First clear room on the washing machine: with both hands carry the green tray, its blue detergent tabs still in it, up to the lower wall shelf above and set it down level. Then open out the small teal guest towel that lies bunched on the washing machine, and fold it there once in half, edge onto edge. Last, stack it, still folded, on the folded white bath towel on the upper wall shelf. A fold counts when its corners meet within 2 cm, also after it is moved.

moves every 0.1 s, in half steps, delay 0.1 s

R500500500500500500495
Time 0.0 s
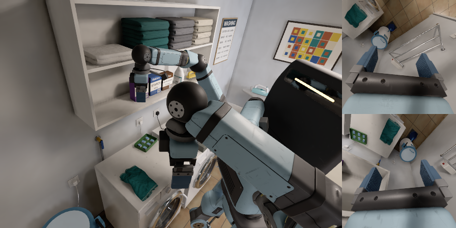C533 R474596430500600500507500400094e543574498 L510587323500600500507500400094e587576270

R502506504e495506511 L500506503500498500500
R506516509500498500490e487518528 L499516509501492498500e492506494
R511532523500494500500e491522543 L497530520502486497500e478518486
R514552535500490500495e501522556 L495546531502478494500e466526482
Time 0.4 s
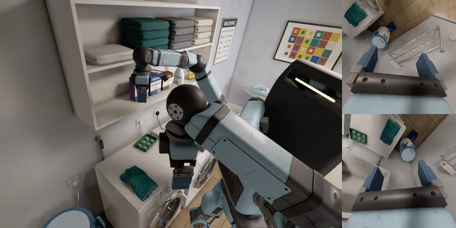C533 R475599431500600500509500400084e542576501 L510589324501600501512501401094e587576270

R517572547500488500500e508524570 L492564541503470492500e462526484
R526586556500484500495e511532580 L492580551506462492500e461528486
R531596562498482499500e513538587 L495588558506458492500
R532602568498482499496e516544586 L493594560506454492500e463518500
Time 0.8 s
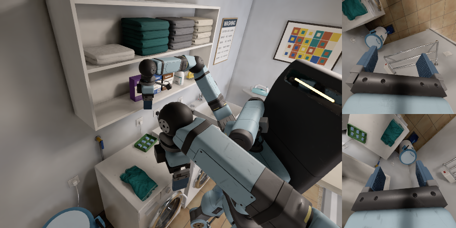C533 R480616442499600500519500402074e543582516 L508605334506600504536502407094e579582267

R532604571501482498500e517548585 L494594562505454489500e456524500
R532604568501482498496e518554580 L492596561507454490493e460516508
R530604567501482498500e520556577 L491596560507454490500e468504516
R530604567501482498497e521560573 L495596561510456490491e470502520
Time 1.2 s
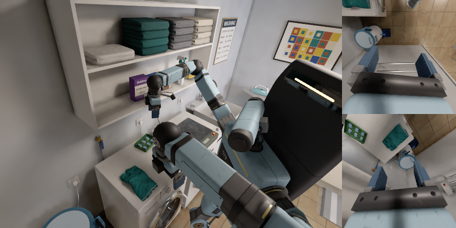C533 R487639457500600500533500406066e547593534 L507626348510599511566502425087e570585268

R529606568501480498500e510582574 L500596564511460491500e469504519
R526606569502480497496e510590571 L500596567515462493494e465508517
R521606570504480495500e513588564 L499598569518464493500e463512517
R518606570505480494496e515590558 L500598567522466494494e460514518
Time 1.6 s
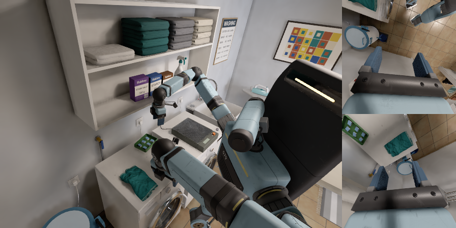C533 R493663472502600501547500412059e551610551 L507647362512596524586502449076e563586272

R518606570506480492500e521584550 L503596567524468495500e457518518
R519606569505480494497e524586545 L506596569524468495494e452520525
R519606569505480494500e529580541 L505596571524468495500e449520532
R518608570505480494497e533576536 L504596572524468495493e446520540
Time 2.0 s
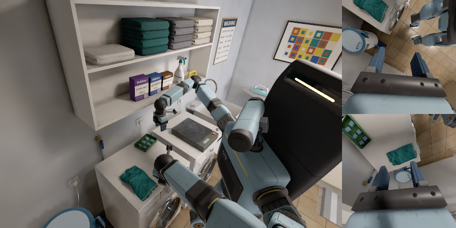C533 R498686488506600505560501420052e555629563 L508669377508590542596504473064e553590277

R515608571506478495500e535570530 L502596571524470495500e445522549
R514606572506480495500e534560525 L501596570522470497493e441522561
R507602572508482493500e529550518 L501596570521468498500e437520576
R498596573508482493496e521546513 L498596573521468498492e437518596
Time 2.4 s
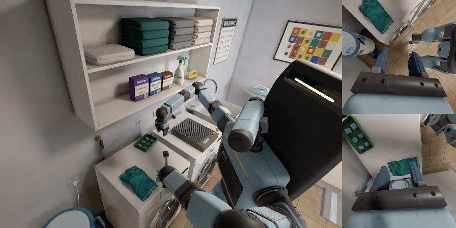C533 R501710504510599511572500430049e563645570 L509690393500582558600502497050e540594288

R486592577509484491500e506534505 L493596577522470501500
R473586582511488491500 L488596581519468504493
R460580582513488492500e478522493 L485596581518468506500
R454576583513490492496e473522490 L484596583518468509493
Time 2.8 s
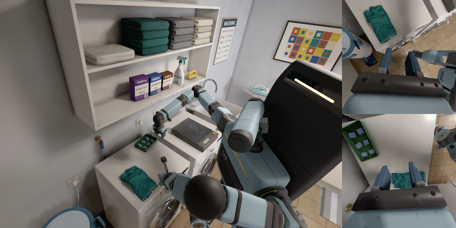C533 R497730521515597520579500439045e565652571 L508712411484572568598501521035e527600313

R451576583513492492500 L483596584517468510500e457576640
R446572584513492492500 L483596584517468510496e451608601
R445568581513490492500e449518475 L483592581517468510500e445642551
R449568577516490492500e455538477 L483594577516470509500e448672514
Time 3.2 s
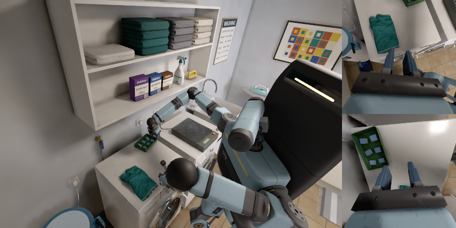C533 R486747540520593530584500445041e556655567 L505733429464561571590502544024e516616341

R455560569513492492500e458538476 L485582568514472508500e463670503
R463550557509494494500 L489568556511478505500e481654499
R472534542507496498500 L492550541508484506500
R481520526506498499500 L493530527505488506500e498590486
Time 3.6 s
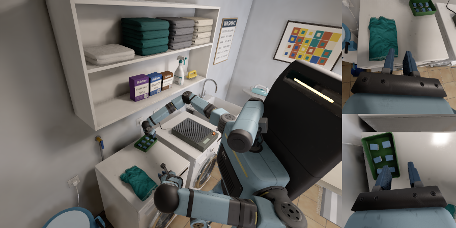C533 R478760555524589539587499450041e547663562 L502750443448552568579499561024e508652343

R488510513 L495514516e499568477
L496508502e501532488
R497500498 L498502499500500500500e500502497
hold
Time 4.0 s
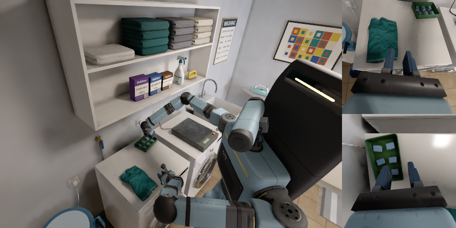C533 R476762557524588541587500451041e544664560 L501753446445550567577500564024e508665341

R500500500500500500494
R500506500499500502500
R502518501496500502500
R505540504491500506494
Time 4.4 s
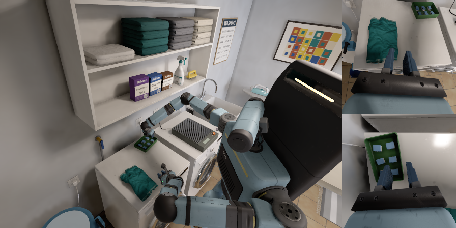C533 R476763557523589540587500451035e544665560 L501753446445550567577500564024e508665341

R507562508486500509500
R509576509482500511495
R509582509480500510500e502530497
R507578508484500508500e494530491
